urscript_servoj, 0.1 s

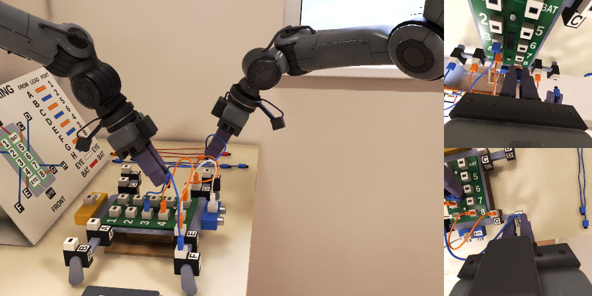R joints 33 2 -51 62 -59 -36 17, 443 113 135, 0 47 -88, 100 1 0, 13. L joints 22 58 -64 103 -45 -8 21, 319 200 130, 1 -52 -85, 100 1 0, 13. Torso joints 662. Base. Camera -417 -10 504, 92 11 -38, 12 -99 0
servoj([0.5831, 0.0312, -0.8977, 1.0787, -1.0326, -0.6363, 0.2882]) # right
rq_move(220) # right
servoj([0.3915, 1.0188, -1.1113, 1.8023, -0.7925, -0.1317, 0.3728]) # left
rq_move(220) # left
set_torso([0.662])
set_base([0.000, 0.000, 0.0000])

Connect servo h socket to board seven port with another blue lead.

servoj([0.5825, 0.0247, -0.9089, 1.0395, -0.9971, -0.6138, 0.2516]) # right
rq_move(255) # right
servoj([0.3826, 0.9955, -1.1206, 1.7586, -0.7747, -0.1282, 0.3428]) # left
rq_move(255) # left
